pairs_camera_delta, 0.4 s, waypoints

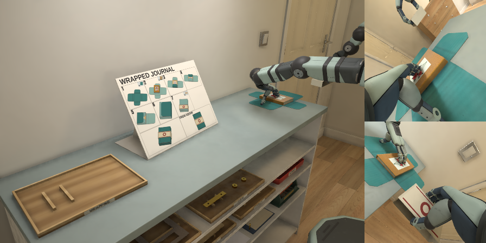R 745 -224 1549, -1 91 40, -67 -30 68, 45, tips 13 9 105, 18 71 105, 3 62 105, -10 65 102. L 468 -109 1560, 11 87 48, -77 38 -52, 81, tips 12 29 91, 18 -108 92, 2 -109 92, -11 -108 90. Base. Camera 1397, 0 -91 -40

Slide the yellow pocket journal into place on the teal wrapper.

R: position x=+0 y=+0 z=+0 grip=-15 thumb thumb_x=-1 thumb_y=+6 thumb_z=+0 index index_x=+0 index_y=-2 index_z=+0 middle middle_x=+0 middle_y=-3 middle_z=+0 ring ring_x=+0 ring_y=-1 ring_z=+0 | L: position x=+15 y=+6 z=-5 rotation rx=-0.1 ry=+0.2 rz=-0.1 thumb thumb_x=+2 thumb_y=-2 thumb_z=+2 index index_x=+0 index_y=+0 index_z=+0 middle middle_x=+2 middle_y=+4 middle_z=+3 ring ring_x=+0 ring_y=+0 ring_z=+0 | base forward=+0 left=+0 turn_left=+0.0
